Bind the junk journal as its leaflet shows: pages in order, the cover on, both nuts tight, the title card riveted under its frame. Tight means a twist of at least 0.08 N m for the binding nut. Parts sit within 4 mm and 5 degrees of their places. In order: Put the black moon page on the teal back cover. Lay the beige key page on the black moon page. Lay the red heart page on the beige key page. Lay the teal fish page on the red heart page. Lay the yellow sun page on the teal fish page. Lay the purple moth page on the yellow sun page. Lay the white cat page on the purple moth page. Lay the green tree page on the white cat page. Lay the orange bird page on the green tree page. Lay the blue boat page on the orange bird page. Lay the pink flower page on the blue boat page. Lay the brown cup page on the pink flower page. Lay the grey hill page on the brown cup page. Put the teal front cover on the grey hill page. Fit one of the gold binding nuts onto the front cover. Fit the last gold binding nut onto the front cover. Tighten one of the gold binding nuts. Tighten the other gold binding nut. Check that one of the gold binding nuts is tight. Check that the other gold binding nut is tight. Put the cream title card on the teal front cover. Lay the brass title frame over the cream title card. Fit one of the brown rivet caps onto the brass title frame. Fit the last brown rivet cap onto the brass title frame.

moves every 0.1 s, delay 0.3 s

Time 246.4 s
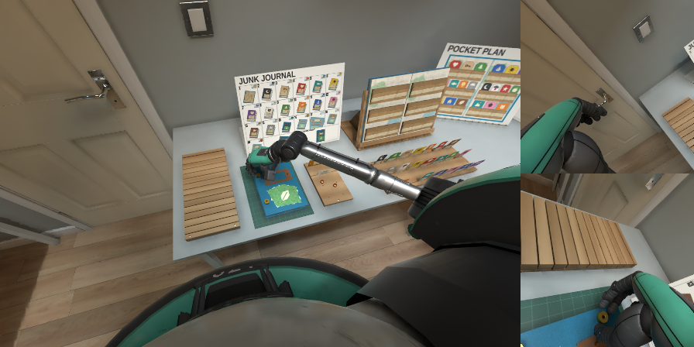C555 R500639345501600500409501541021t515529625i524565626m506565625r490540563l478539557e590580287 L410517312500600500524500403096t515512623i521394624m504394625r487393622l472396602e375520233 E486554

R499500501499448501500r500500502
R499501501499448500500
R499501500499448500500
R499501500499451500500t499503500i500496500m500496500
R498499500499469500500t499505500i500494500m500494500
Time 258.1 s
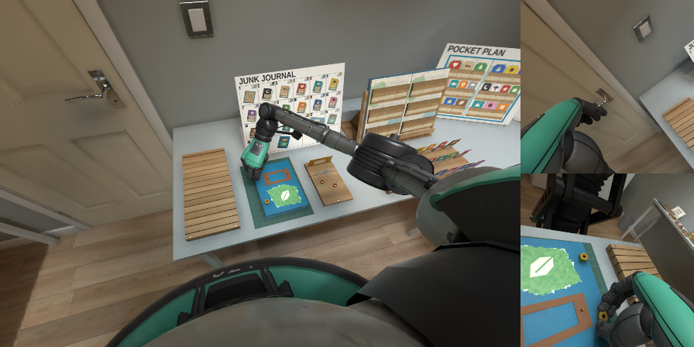C555 R500640345501600500445501417008t516536623i524559624m506559624r490540561l479540555e560572308 L410517312500600500524500403096t515512623i521394624m504394625r487393622l472396602e375520233 E486554

R501500499500552500500t503517494i498491497m499491496l500501498
R501500499501551501500
R500500499501550501500t503515494r500501499l500501499e526507475
R500500499500550501500t503514495i498492497l500501499e513516471
R500501499500549500500t503512496i499493498m500492497r499501499
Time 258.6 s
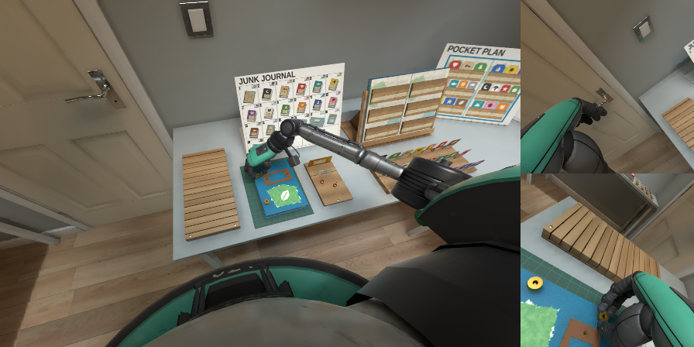C555 R500640345501600500400501504007t514537623i524558625m506559624r490541557l478541552e586577294 L410517312500600500524500403096t515512623i521394624m504394625r487393622l472396602e375520233 E486554

R500501499500549500500t503510497i499494498m500493497r499501499
R500502500501551500500t502504499i499495498m500494497
R500503499500552499500t502504499m500495498r500501500
R500503499500552499500t501503499i499499500m500497499
R500503499500552499500
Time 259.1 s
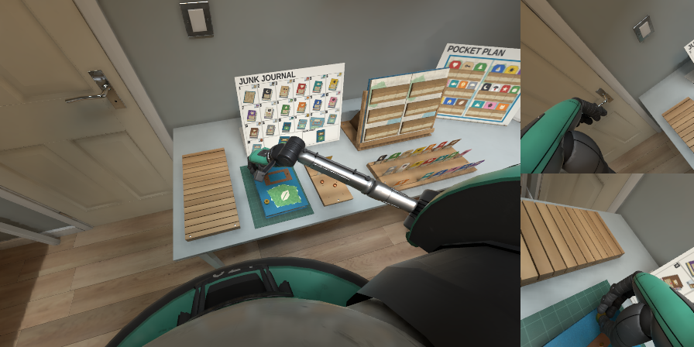C555 R500639345499600500435500576000t515541621i523556624m506558624r490542556l478542551e588585282 L410517312500600500524500403096t515512623i521394624m504394625r487393622l472396602e375520233 E486554

R500504499500552499500t501502499r500501499
R500504499500552499500t501501500m500498499e446511495
R500504499499552499500t501501500i500501500e446504503
R499503499499549499500m500499499e447499505
R499504499499531499500t501498501i501503501m500501500r500499502l500499501
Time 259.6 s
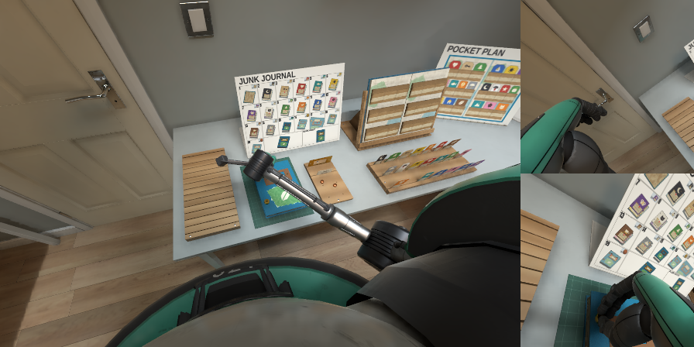C555 R500639345499600500524500597001t515540622i523555624m506557624r490543556l478542551e567598271 L410517312500600500524500403096t515512623i521394624m504394625r487393622l472396602e375520234 E486554

R500504499499508498500t501492502i501507502m500505501r500498505l501498505
R501503500499481499500t501488503i501509502m500507501r500496507l500499505
R501502500500460500500t500487503i500508501r500498507l501499507
R501502498500450499500t500486503i500504500e554497499
R501501499500448499500t500491501r500500502l501499503
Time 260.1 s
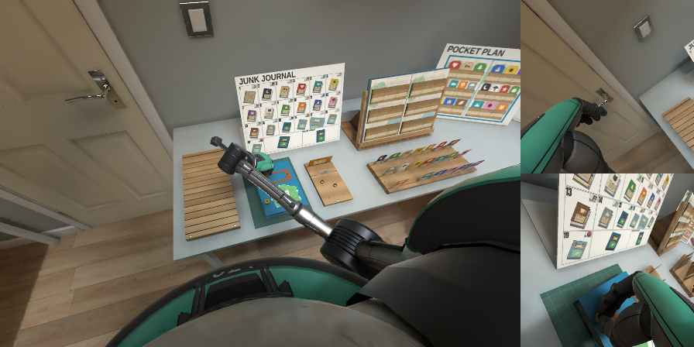C555 R500639345500600500568500573005t515540622i523560625m506561625r490541559l478540554e548599272 L410518312500600500524500403096t515512623i521394624m504394625r487393622l472396602e375520233 E486554

R500499499500447500500t500498500r500500501
R500499499500447501500t500502500
R500499500499448501500e546474520
R501499501499448501500
R502500501500448501500
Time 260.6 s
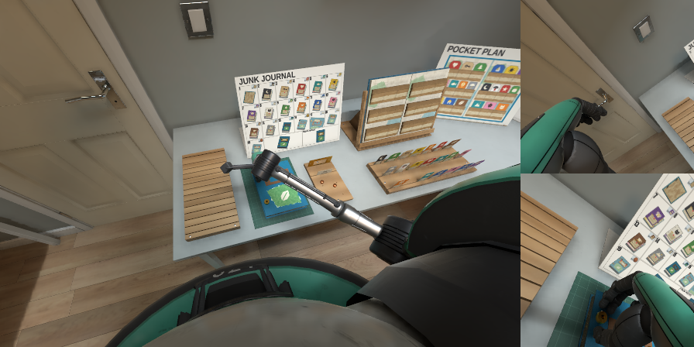C555 R500640345501600500484500599024t515526625i524565625m506565625r490540565l479539560e573596273 L410518312500600500524500403096t515512623i521394624m504394625r487393622l472396602e375520233 E486554

R501499501500448501500
R501498501500449501500
R501498502500450501500
R501499502499450501500
R500499501499449501500
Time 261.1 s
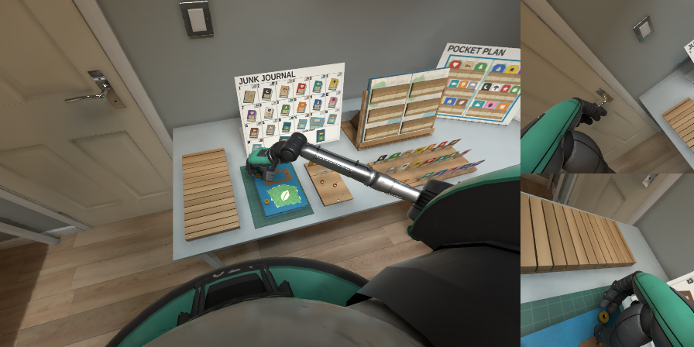C555 R500639345501600500410501544022t515528625i524565625m506565625r490540566l479539560e589581286 L410517312500600500524500403096t515512623i521394624m504394625r487393622l472396602e375520233 E486554

R499499500499447501500
R499500501500447500500
R499500501500448500500
R499500500499450500500t500503500i500498500m500498500
R499500500499467500500t500506500i500495500m500495500
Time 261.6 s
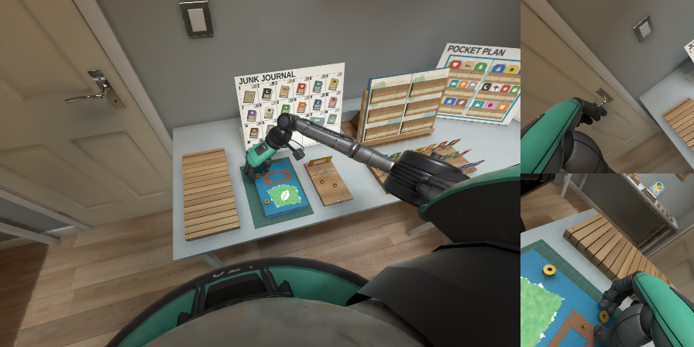C555 R500639345500600500411500454022t515528625i524565625m506565625r490540566l479539560e578576299 L410517312500600500524500403096t515512623i521394624m504394625r487393622l472396602e375520233 E486554

R499499500500486500500
Rt500502500i500499500m501500500
Rt500506498i500498499m500498499l500500499
Rt501511496i499495498m500495498r500500497l500500497
R500500500t501512496
